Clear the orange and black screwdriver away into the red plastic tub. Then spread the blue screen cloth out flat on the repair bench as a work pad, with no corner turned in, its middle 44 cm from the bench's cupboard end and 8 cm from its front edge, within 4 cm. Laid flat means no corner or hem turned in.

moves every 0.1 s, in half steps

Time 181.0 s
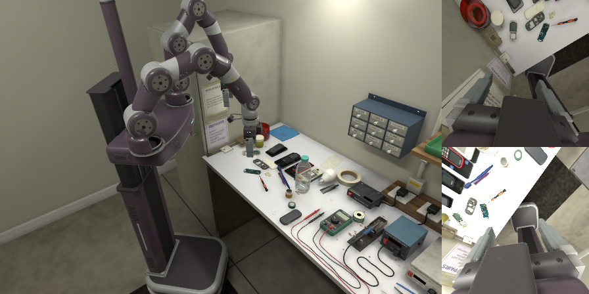C534 R524683521500600500478500402094e481574501 L501666606500600499479499402094e472547587

R496500497 L498500498
R495500487 L502502488502504500500
R488502471 L510504473502510500492
R481502447 L520508455504518503500
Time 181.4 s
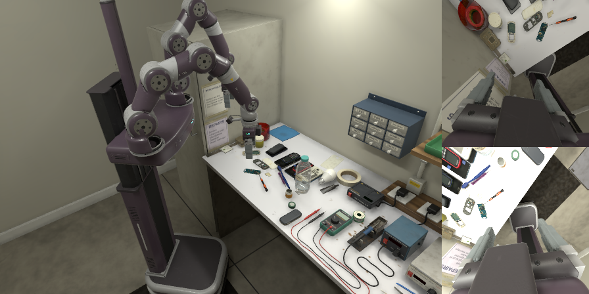C534 R522684517500600500478500402094e480573500 L503667603499600500474500403086e473547586

R473500425 L530512437505526505494
R468500411 L534514425505532505500
R465500405 L537516420505536505494
R463502402 L540516418505536505500
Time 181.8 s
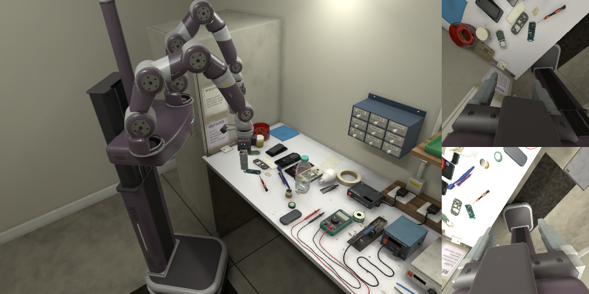C534 R516683498501600501479501402094e478568490 L510670588495600506451503413074e481550578

R464502400 L540518418505536505494
R464502398 L540518418505536505500
R464500400 L540518418504536503494
R464500400 L540516418504536503500
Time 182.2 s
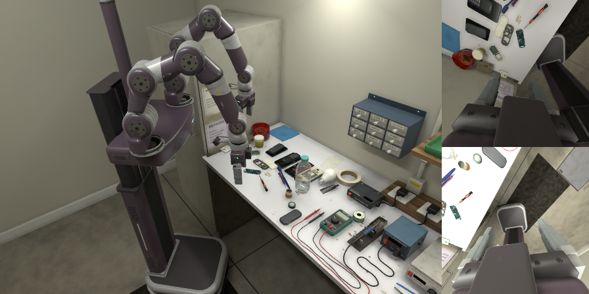C534 R508683476501600501479501402094e475565477 L519673571493599512429504429062e489554566

R464502400 L542516419505536505494
R464502400 L542516419505536505500
R462502398 L542518417505536505494
R465500403 L540516418505536505500
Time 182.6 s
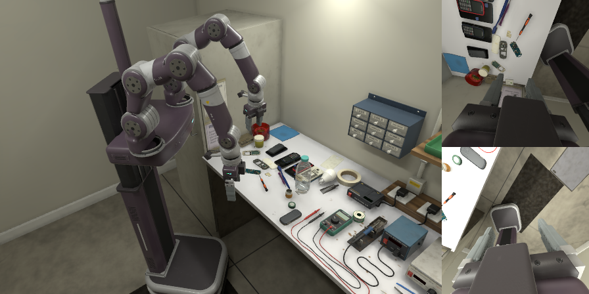C534 R501683455501600501478501402094e472564464 L529677553493598519413503451050e496561554

R466502409 L539516420505536505494
R473502425 L538516424503534505500
R481502445 L538516426503534505500
R488500469 L533512440504528503500
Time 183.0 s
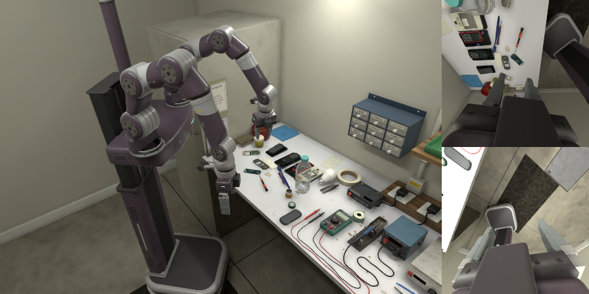C534 R496684441501600500478500402094e468564454 L537680538494597524403500475044e501570543

R493500486500500500500 L523508458504520501500
L511504476500510500500
L502502488498504500497
R498502498 L499502496500502500497
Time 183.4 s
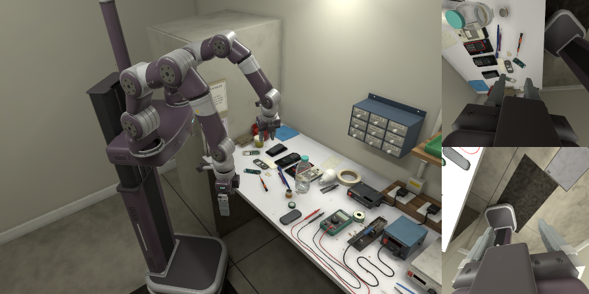C534 R495683441501600500479500402094e468564453 L540681533495597525402500482041e502573539

hold
hold
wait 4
R496502497
L496500497
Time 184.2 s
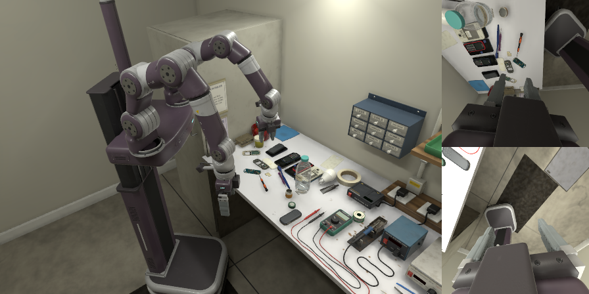C534 R495684440500600500478500402094e468564453 L540681533495596526402500482041e502573538

R496502497
hold
R496502497
hold
R498504498 L498504498
R498510498e500506510 L498510498e502506509
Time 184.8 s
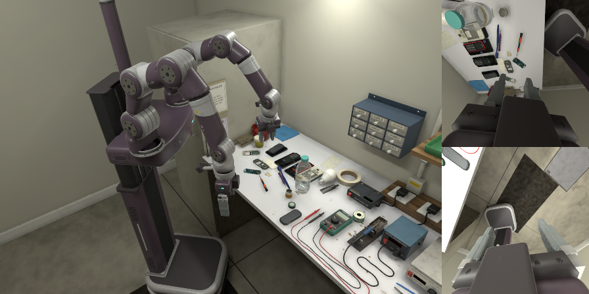C534 R495684440500600500478500402094e468565453 L539681533495596526402500482041e502574538

R496520497e500516510 L496518497e502516509
R496528497e500524510 L496528497e502526509
R498536498e502532509 L498536498e502534509
R498546498e502540509 L498544500e504540509
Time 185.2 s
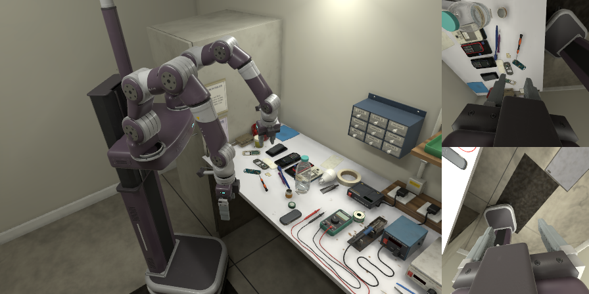C534 R495690440500600500478500402094e468571453 L539687533495596526402500482041e502579538

R498552498e505544507 L498550500e505544507
R496552497e507546508 L498552498e505546507
R496546497e502540509 L498544498e503540507
R496542497e500538510 L496540497e502538509
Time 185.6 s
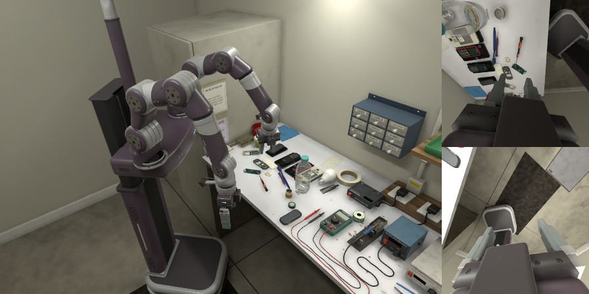C534 R495700440500600500478500402094e469581453 L539698533495596526402500482041e502589538

R498542500e500538510 L496540499e502538509
R498542500e502538509 L498542500e502540509
R498540498e500536508 L498540498e502538509
R496542497e500538508 L498540498e502538509
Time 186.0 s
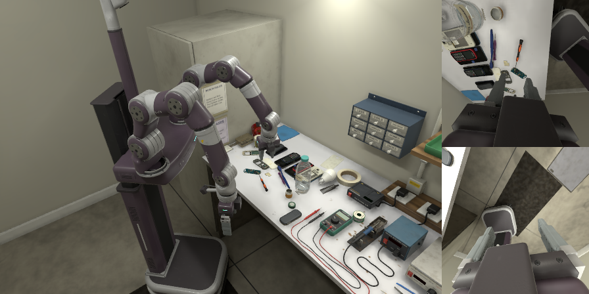C534 R495709440500600500478500402094e469590453 L539707533495597526402500482041e502598538

R496542497e500536508 L498540498e502538509
R496542497e502538509 L498542498e502540509
R498540498e500536510 L498540498e502538509
R498542500e502538509 L498542500e502538509
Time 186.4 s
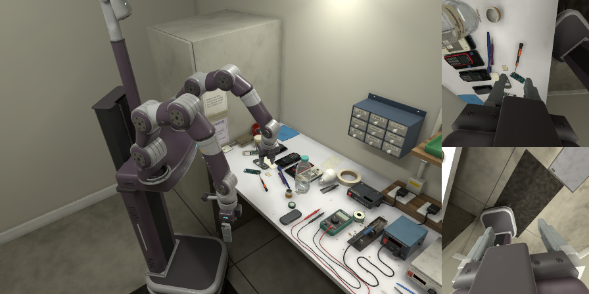C534 R495718440500600500478500402094e469599453 L539716533495597526402500482041e502607538

R498542500e502538509 L496540499e502538509
R498544498e502538509 L498540498e503538507
R498540498e500536508 L498538498e503536507
R496538497e500534508 L498536498e500536508
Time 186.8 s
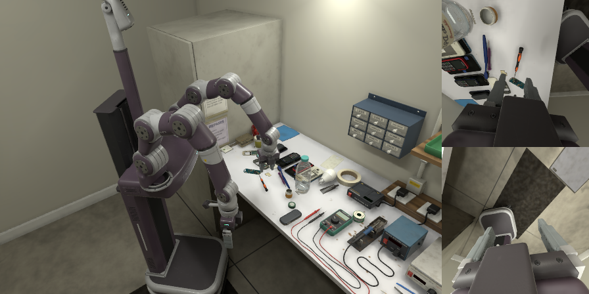C534 R495727440500600500478500402094e469608453 L539724533495596526402500482041e503616538

R496540497e500536508 L498540500e502538509
R498542500e500538508 L498542500e503540507
R500538498e500536510 L498538498e503536507
R498540498e500536508 L496540497e503538507
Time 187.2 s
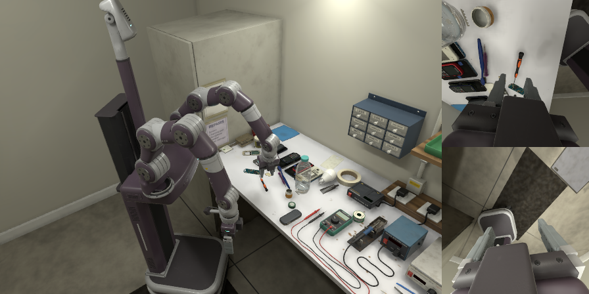C534 R495736440500600500478500402094e469616453 L539733533495596526402500482041e503625538

R496540497e500534508 L496538497e501536506
R496542499e503536507 L498540498e503538507
R498538500e502534509 L500538500e502536509
R498536498e500532510 L498536500e500534508
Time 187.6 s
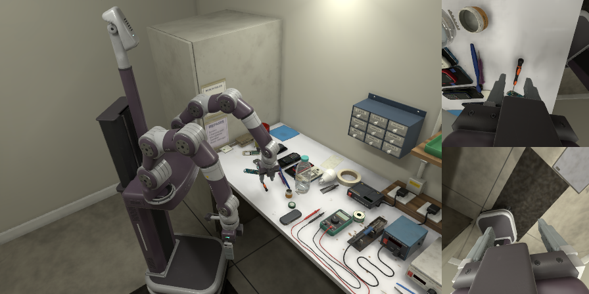C534 R495744440501600500478500402094e469624453 L539741533495596526402500482041e503633538

R498530498e496528511 L498528498e498530510
R498522498e496520511 L498520498e498522508
R498512498e498508510 L498510498e500510508
hold
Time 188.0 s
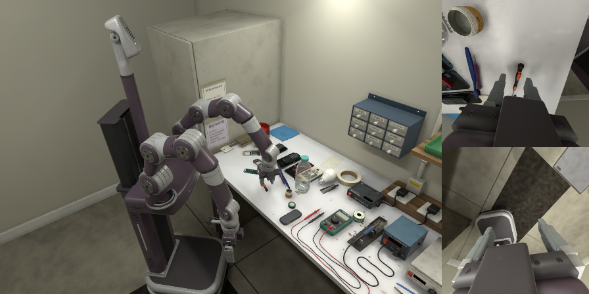C534 R495748440501600500478500402094e468629453 L539746533495597526402500482041e502638539

hold
hold
L496504499
L494508501
L492510500500500498497
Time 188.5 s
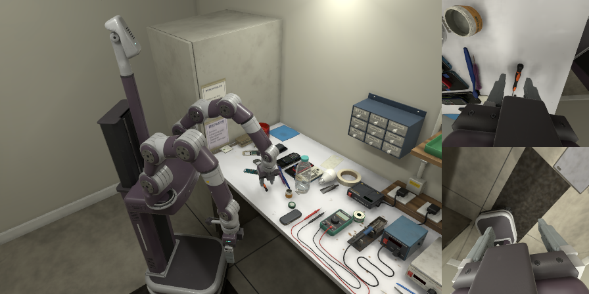C534 R495749440500600500478500402094e468630453 L539746533495597526402500482041e502638539

L492510498
L492510498498500500497
L492512500
L492512500
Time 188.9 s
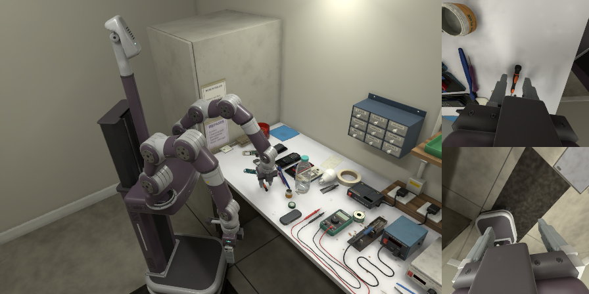C534 R495749440500600500478500402094e468630453 L538748533496597525402500482035e502639538

L494512499
L498512498
L500512498
L498510498
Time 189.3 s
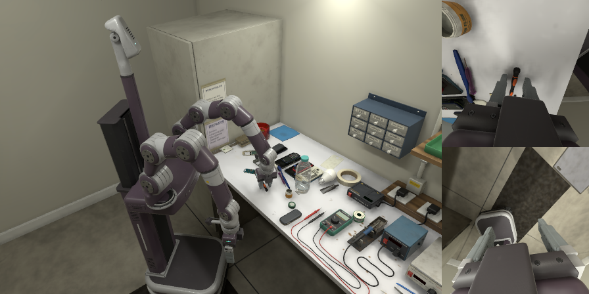C534 R495749440501600500478500402094e468630453 L537751533496597525402500482035e503640538

L498510500
L498512500
L498512498
L498500498
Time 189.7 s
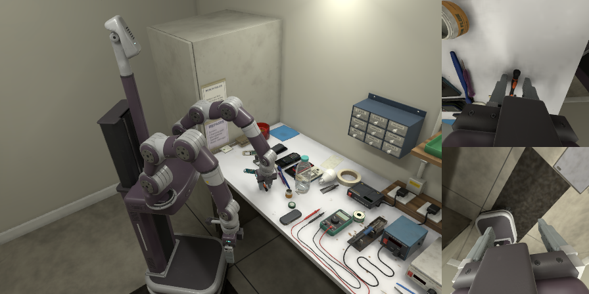C534 R495749440501600500478500402094e468630453 L537752533496597525402500482035e503641538

hold
hold
hold
hold
hold
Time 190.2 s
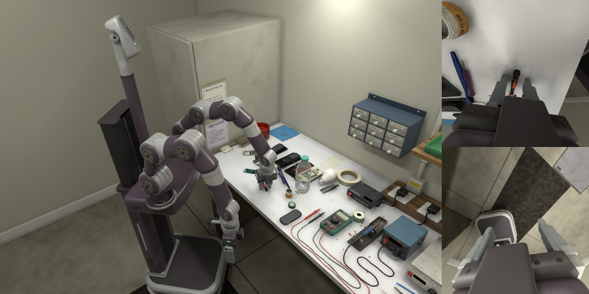C534 R495749440500600500478500402094e468630453 L537752533496597525402500482035e503641538

L498500500
L498498500500500500464
hold
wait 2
L498498498
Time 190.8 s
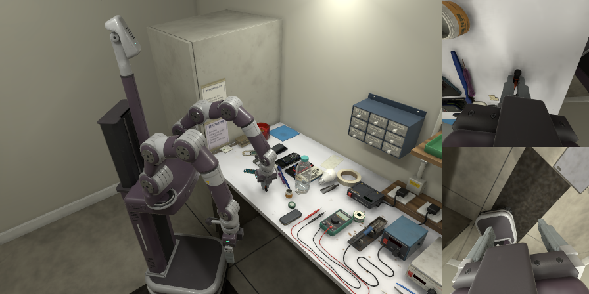C534 R495749440500600500478500402094e468630453 L537752534495597525402500482011e503641538

L498488498
L496476499
L496458499
L498446498
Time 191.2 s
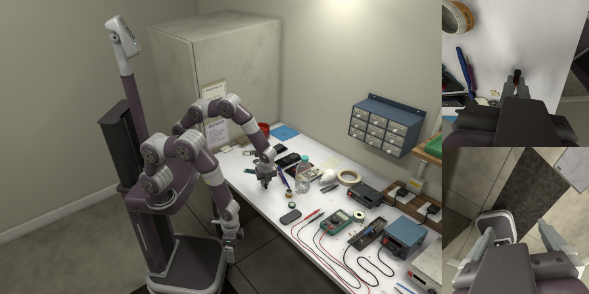C534 R495749440500600500478500402094e468630453 L537747534496597525402500482011e501637539

L498448498
L498458500502500500500
L498476500
hold
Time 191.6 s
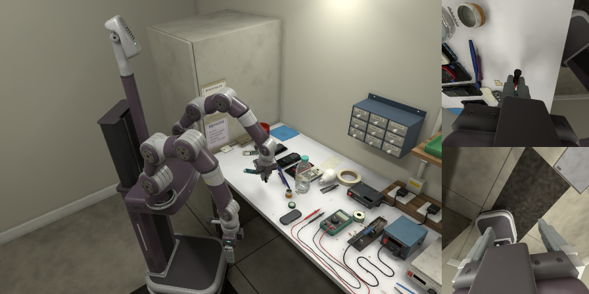C534 R495749440500600500478500402094e468630453 L537737534496597525402500482011e498632540

hold
hold
hold
L501492506501494496500
L503482517500488492500
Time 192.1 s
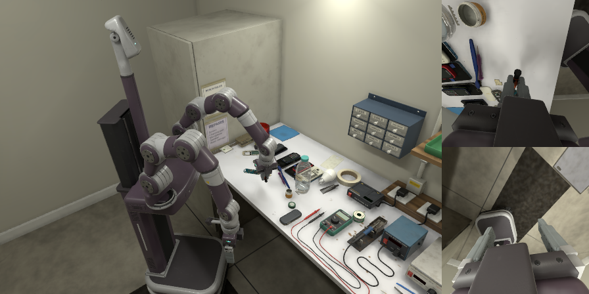C534 R495749440500600500478500402094e468630453 L537737534496597525402501480011e497631541

L504468529501480486500
L504460538504474482500
L505460544504470482500
L508462551502468480500
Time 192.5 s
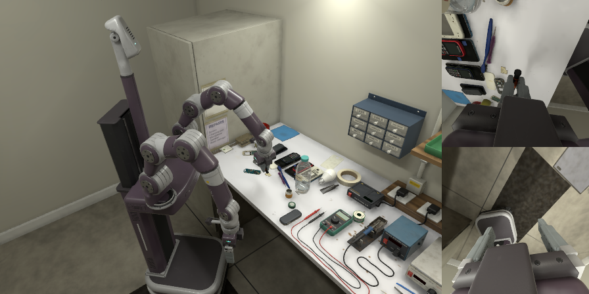C534 R495749440500600500478500402094e468630453 L539729542503596526408513463011e493624547

L509470555502470480500
L507476555504470480500
L508480559505468478500
L508482561505468478500
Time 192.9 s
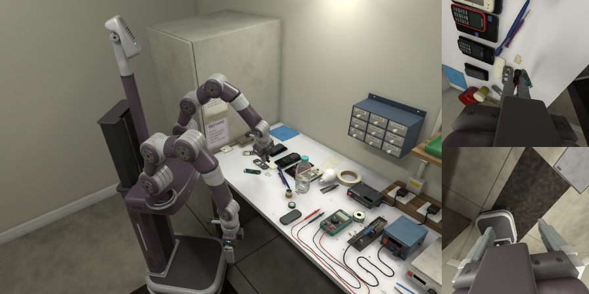C534 R495749440500600500478500402094e468630453 L541723555511595529422527443011e489619553

L508484561504468480500
L508488561502470480500
L510490561503470478500
L507488563505468478500
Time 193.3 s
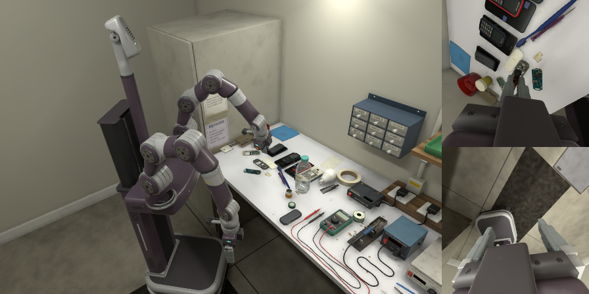C534 R495749440500600500478500402094e468630453 L543721569518592534443538427011e486617559

L507488563504468480500
L507488563504468480500
L509488563505468478500
L507488565503470478500
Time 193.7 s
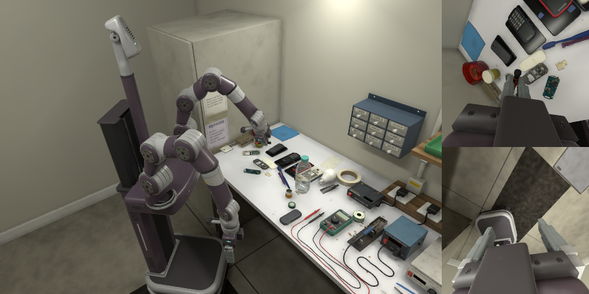C534 R495749440501600500478500402094e468630453 L545718583523588541469547417011e485617564

L507488563503470478500
L505488564505468478500
L505488562504468480500
L507488563504470480500
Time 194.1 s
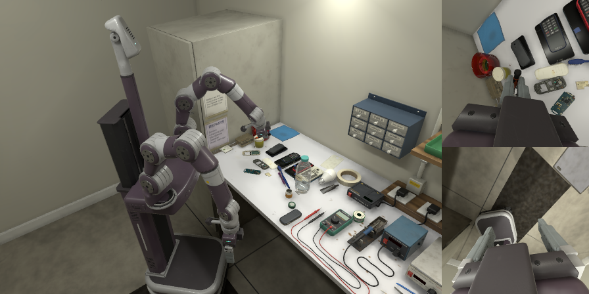C534 R495749440501600500478500402094e468630453 L547716597525584549497551414011e484617568

L507486565505470478500
L505486564503468478500
L505486562503468478500
L505488562504470480500
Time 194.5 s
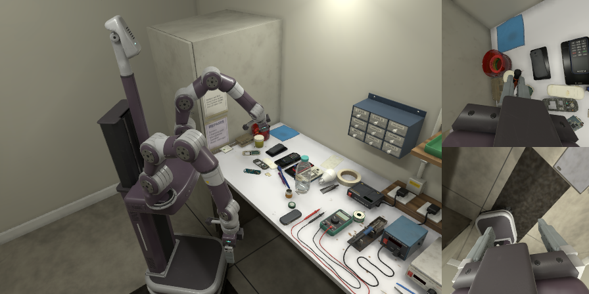C534 R495749440501600500478500402094e468630453 L549713611526579556525551417011e484619573

L505488562504470480500
L505488564505468478500
L505486564505468478500
L505486564503468478500
